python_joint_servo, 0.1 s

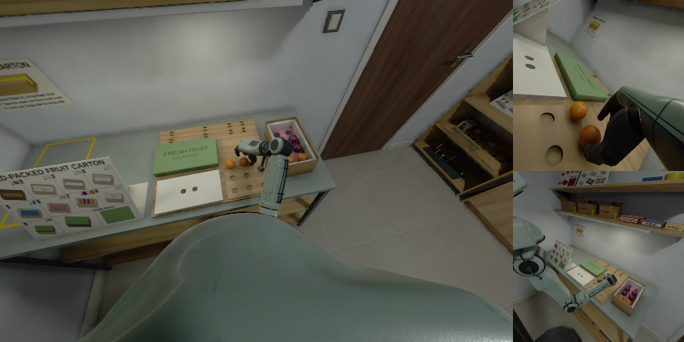R joints 25 15 104 47 -92 -53, 616 -57 72, 19 18 -96, 71 65 26, 36, tips 20 18 149, 19 94 150, 8 52 90, -13 48 79. Torso joints 574. Base. Head -12 57. Camera 98 -14 761, 53 -11 -84, -20 -98 0
arm.servo_j([0.432, 0.267, 1.820, 0.819, -1.609, -0.933])
arm.gripper.move(0.036)
arm.move_thumb(0.020, 0.018, 0.149)
arm.move_index(0.019, 0.094, 0.150)
arm.move_middle(0.008, 0.052, 0.090)
arm.move_ring(-0.013, 0.048, 0.079)
torso.move(0.574)
base.move(0.000, 0.000, 0.000)
head.move(-0.203, 1.000)

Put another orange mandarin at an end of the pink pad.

arm.servo_j([0.432, 0.254, 1.799, 0.817, -1.584, -0.959])
head.move(-0.205, 0.999)
